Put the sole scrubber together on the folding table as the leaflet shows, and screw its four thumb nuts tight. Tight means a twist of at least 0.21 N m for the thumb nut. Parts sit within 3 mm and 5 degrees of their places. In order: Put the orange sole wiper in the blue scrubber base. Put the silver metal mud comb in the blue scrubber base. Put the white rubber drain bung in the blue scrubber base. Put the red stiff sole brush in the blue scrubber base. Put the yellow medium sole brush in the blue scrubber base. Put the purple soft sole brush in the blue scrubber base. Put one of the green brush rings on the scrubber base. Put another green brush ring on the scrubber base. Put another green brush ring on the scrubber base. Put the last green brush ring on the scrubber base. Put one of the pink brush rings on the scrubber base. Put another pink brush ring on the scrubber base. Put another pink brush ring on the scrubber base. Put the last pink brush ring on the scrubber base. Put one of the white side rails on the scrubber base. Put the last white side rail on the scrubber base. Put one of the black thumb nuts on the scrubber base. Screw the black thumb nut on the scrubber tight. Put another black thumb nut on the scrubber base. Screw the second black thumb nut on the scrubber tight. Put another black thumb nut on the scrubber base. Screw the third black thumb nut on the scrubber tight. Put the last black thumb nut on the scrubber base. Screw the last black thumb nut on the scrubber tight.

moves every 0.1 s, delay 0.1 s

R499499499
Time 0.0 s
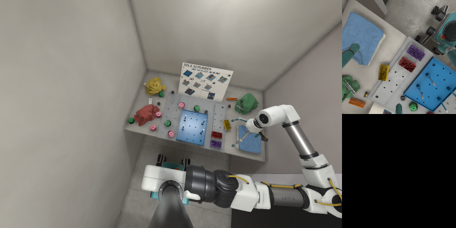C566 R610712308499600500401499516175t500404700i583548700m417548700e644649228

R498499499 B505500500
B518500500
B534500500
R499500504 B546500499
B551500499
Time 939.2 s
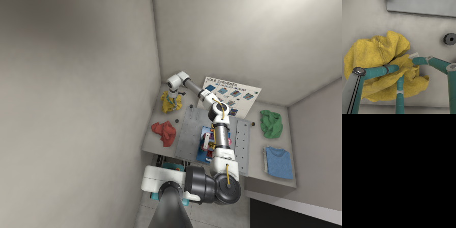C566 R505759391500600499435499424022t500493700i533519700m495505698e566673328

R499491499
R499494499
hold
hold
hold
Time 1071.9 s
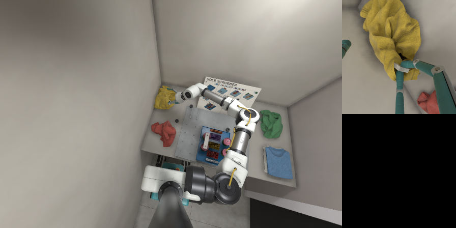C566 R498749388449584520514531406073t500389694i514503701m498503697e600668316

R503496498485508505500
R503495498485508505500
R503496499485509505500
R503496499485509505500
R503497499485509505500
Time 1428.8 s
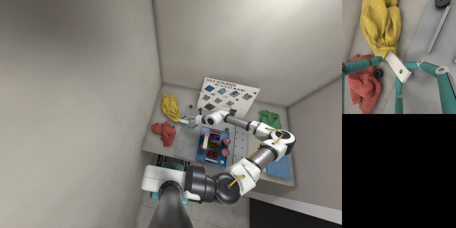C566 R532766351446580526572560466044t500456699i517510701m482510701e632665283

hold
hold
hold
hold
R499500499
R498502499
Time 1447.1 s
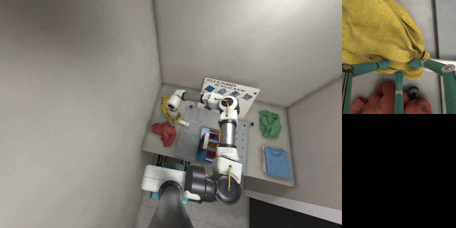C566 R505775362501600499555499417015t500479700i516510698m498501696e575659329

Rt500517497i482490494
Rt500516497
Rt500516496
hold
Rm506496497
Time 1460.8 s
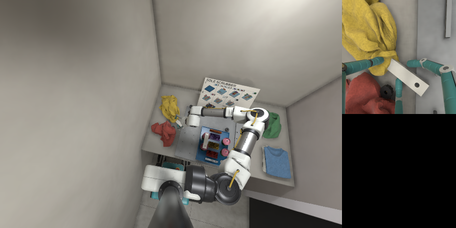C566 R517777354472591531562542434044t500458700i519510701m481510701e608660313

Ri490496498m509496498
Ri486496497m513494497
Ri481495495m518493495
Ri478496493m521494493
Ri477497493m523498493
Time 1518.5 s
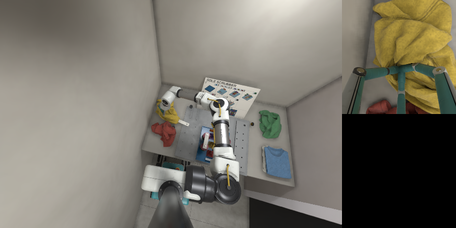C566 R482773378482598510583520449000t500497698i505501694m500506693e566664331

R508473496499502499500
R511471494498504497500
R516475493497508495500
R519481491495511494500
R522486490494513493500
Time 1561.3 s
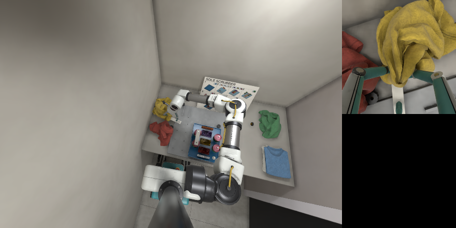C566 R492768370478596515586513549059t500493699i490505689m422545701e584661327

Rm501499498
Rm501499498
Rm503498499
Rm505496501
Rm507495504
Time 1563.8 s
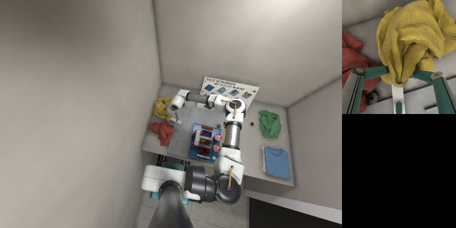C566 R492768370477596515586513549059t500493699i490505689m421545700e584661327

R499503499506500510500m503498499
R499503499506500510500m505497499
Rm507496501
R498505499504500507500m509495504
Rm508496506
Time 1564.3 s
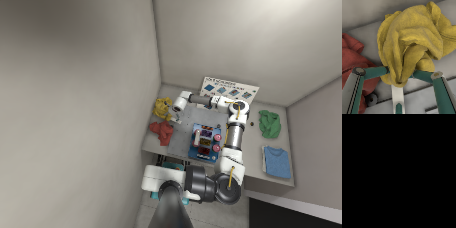C566 R492768370471594519585516549060t500493699i490505689m421546696e588662325

R497505500
Rm507495506
Rm507494506
Rm508493506
Rm510491505
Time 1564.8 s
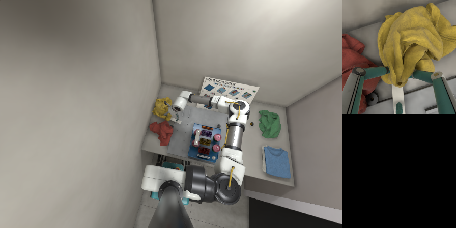C566 R492767370472594519585516550061t500493699i490505689m420546700e588661326

Rm512490504
Rm509492502
R497508499505501509500m505494500
R497507499506501511500m504496499
R498506498507501512500m507495500
R499506499507500512500m509493503
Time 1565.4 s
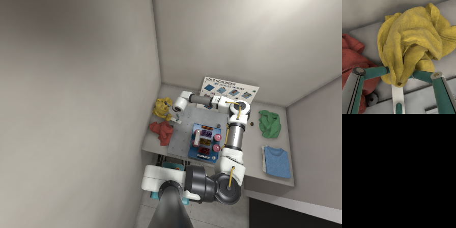C566 R492767370470593520585517550061t500493699i490505689m420546698e589661325

Rm511491506
R497507500m506493506
Rm506493506
Rm506493506
Rm506493506
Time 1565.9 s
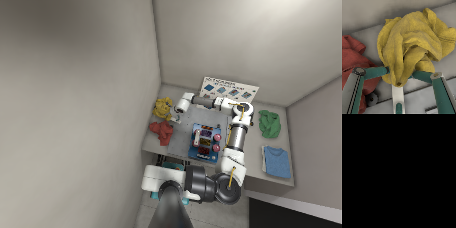C566 R492766370466591522584519550061t500494699i489505689m420546698e592662324

hold
Rm509491506
Rm510490505
Rm512489504
R496511500505501510500m510490502
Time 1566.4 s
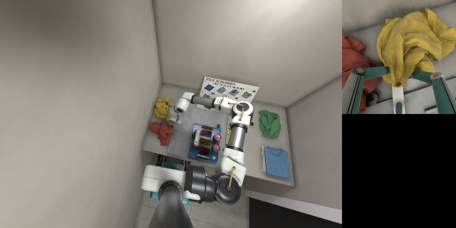C566 R493765370467592522584518550060t500494699i489505689m421546700e592661324

R497510500507501512500m507492501
R497510499508501514500m509491502
R497509499508500515500m510490503
R497510500m511489506
Rm507492506
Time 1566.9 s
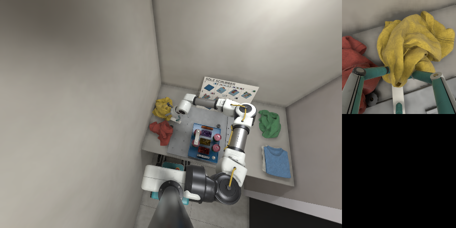C566 R493765370461589525583522551058t500494699i489505689m424543698e596663322

Rm506493506
Rm507495506
Rm506497505
Rm504500504
Rm499504502
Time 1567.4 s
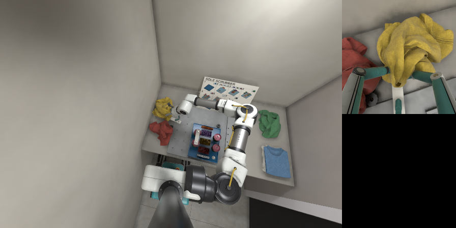C566 R493764370461588526583522551055t500494699i488505689m428541701e596663321

Rm494507499
Rm490509497
Rm487511494
R497514501505500508500m484512493
Rm483513492
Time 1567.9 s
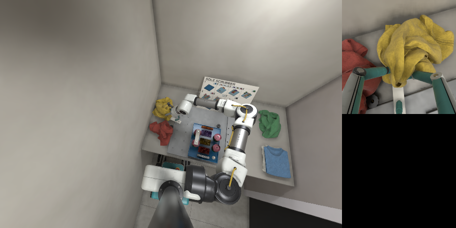C566 R492764370460588526583523551058t500494699i488505689m424544699e597663321

Rm484511494
Rm488508496
Rm494505500
Rm499502502
Rm504499504
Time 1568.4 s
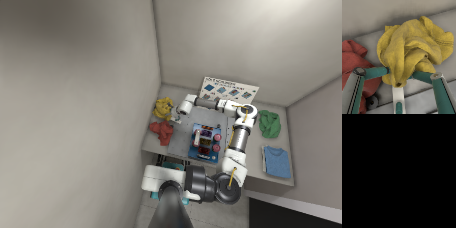C566 R493764370460588526583523551058t500494699i488505689m425544698e597663321

Rm506497505
Rm508496506
Rm508496506
Rm505498504
Rm500502502
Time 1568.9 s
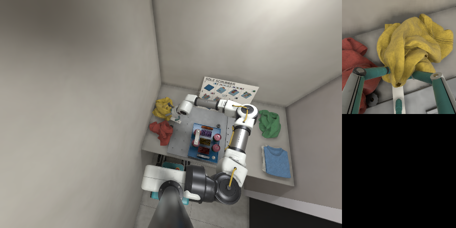C566 R493764370460588526583522551055t500494699i488505689m428541702e597663321

Rm495506500
R494513502m490508498
R493512502m487511495
R493510503m484512493
R494508503m482512492
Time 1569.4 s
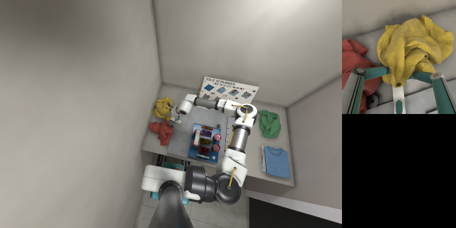C566 R492764370460588526583523551059t500494699i488505689m423545699e596663321

R495506502m482511493
R497506501m485508495
R498506500m490505497
Rm495502500
Rm499499502
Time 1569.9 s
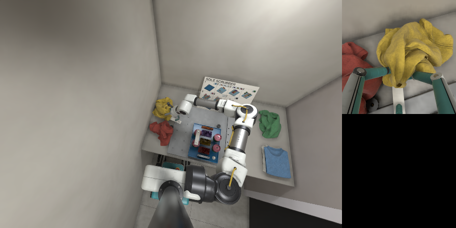C566 R491763370459587527583523551062t500495699i488506689m419547697e597663320

Rm504497504
Rm507495505
Rm509495505
Rm510494505
Rm510494504
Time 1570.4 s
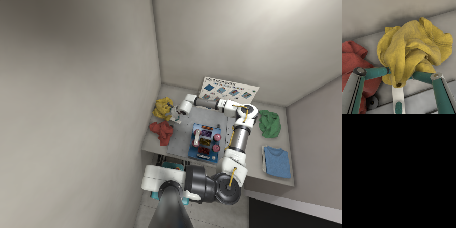C566 R492763370459587527583523551060t500495699i488506689m422545700e597663321

R493507503m510495503
R491506504504500507500m510495501
R489505504504500508500m507497500
R490503503m500501498
R492502502m491507497
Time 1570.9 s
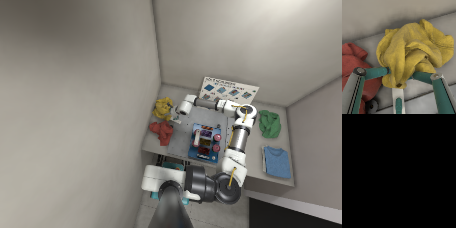C566 R490764371457586528582524552052t500495699i488506688m431539701e597664320

Rm486510496
Rm488508497
Rm490506499
Rm493504500
Rm496502501
Rm496502501
Rm495502501
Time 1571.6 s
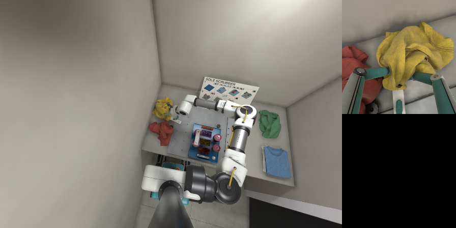C566 R489763371456585528582525552056t500496699i486506688m428542700e597665320

hold
R496504501503500505500m492503500
R495503501505500507500m489505498
R495502501505501509500m485507496
R494503501506501510500m482510494
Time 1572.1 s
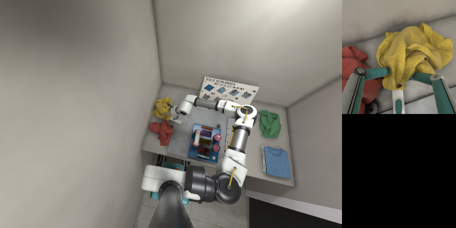C566 R489763371455584529582525552057t500496699i486506688m426542701e597664320

Rm481511493
R495505500504500507500m482511493
hold
Rm485509494
Rm488508496
Rm490506497
R497506500502500504500m493504499
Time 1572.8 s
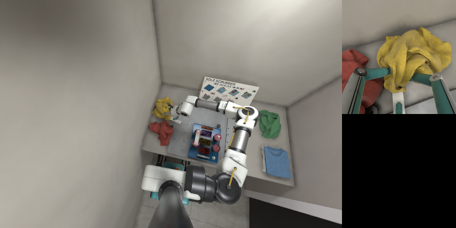C566 R488762372452582531581527552061t500497698i484506687m422545698e599666319

R496506501500500501500m496503500e500502500
R496505501498500498500m497502501
R495504502497500495500m498501501
R496503501497500495500m497502501
Rm494503499
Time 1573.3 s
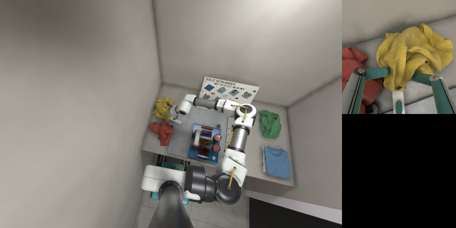C566 R488763371458586527583524551058t500497698i484506687m425543701e595663321

Rm492505498
Rm490506496
Rm488508494
Rm489508493
Rm490507493
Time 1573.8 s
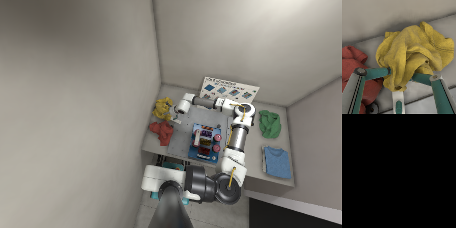C566 R489763371459587527583523551061t500497698i484506687m422545699e595662321

Rm491506494
R498501500499500498500m493504498
R497503500497500495500m498501502
R497505501495500492500m508496506
R497506501495500491500m508495506
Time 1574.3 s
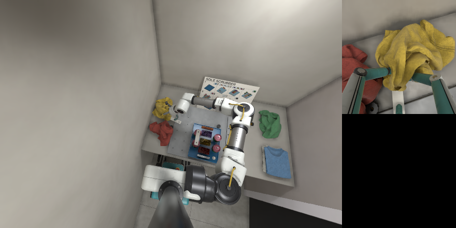C566 R489764371463590524584521550062t500497698i484505687m420546698e592662323

R496507502495500491500m509495506
R496508502495500491500m509495505
R496509502495501492500m509496503
R496509502495500492500m505499499
R497510501495500492500m497505495
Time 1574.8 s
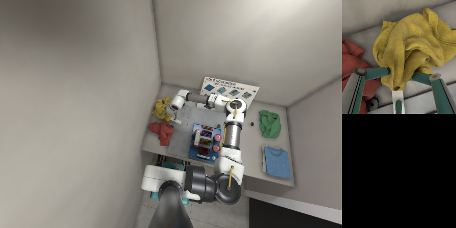C566 R489767371476596516586514549057t500497698i484504686m426542702e582661327

R497510501495500491500m494507494
R498509500495500491500m493508493
R498508500495500491500m491508494
R499505500496500493500m494503498
Rm500497503
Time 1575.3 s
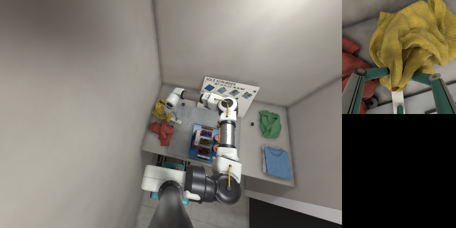C566 R490772371487599509587507548066t500497698i484504686m416551694e573662329

Rm505494505
Rm507494504
Rm510493505
Rm511492506
Rm511492506
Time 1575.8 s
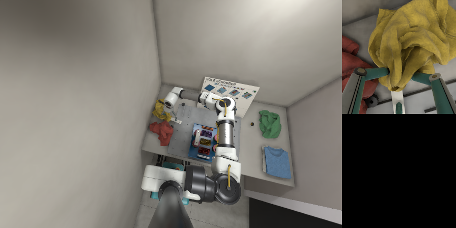C566 R490772371489599508588506548060t500497698i484504686m423544700e572662330

Rm510493505
Rt500496500i512494506m508495502
Rt500487500i526502510m504499499
Rt500487500i526503510m496504495
Rt500486500i524506509m493506494
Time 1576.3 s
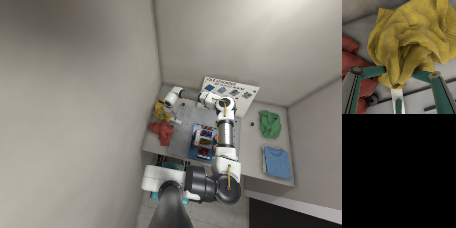C566 R490772371490599507588506548057t500484699i503504694m427541701e572662330

Rt500487501i520509505m490509493
Ri516509503m494505498
Rm500500502
Rm503496504
hold
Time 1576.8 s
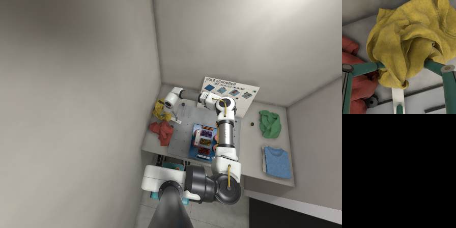C566 R490772371489599508588506548087t500472700i524514699m420548698e572662330

Ri501500500m504496503
Rm506495503
Rm508493504
Rm509492503
Rm509493502
Rm507495501
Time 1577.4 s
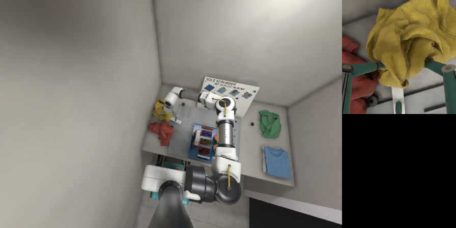C566 R490772371489599508588506548084t500472700i524514699m423543701e572662330

R499501499m503500499
R501500498m497505498
R503500497501500502500m492509497
R505499496m489511496
R505498496501500502500m490509497
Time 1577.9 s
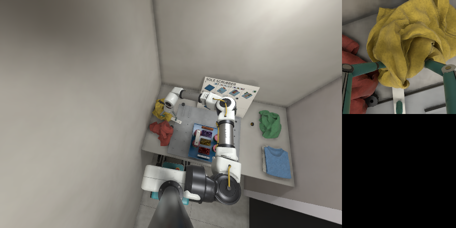C566 R491772371489599508588506548085t500472700i524514699m423546699e573662330

Rm493504499
Rm502496502
Rm506493503
Rm507494502
Rm509493502
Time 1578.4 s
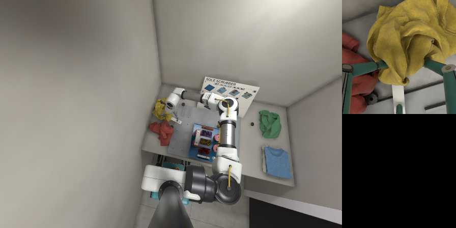C566 R492771370487599509587507548088t500471700i525514699m419547699e575662329

Rt500504500i497498500m505495503
Rt500516499i485491499m499500502
Rt500516499m500500501
Rt500516498i485491498m500500499
Rt500516497i487492497m501500498
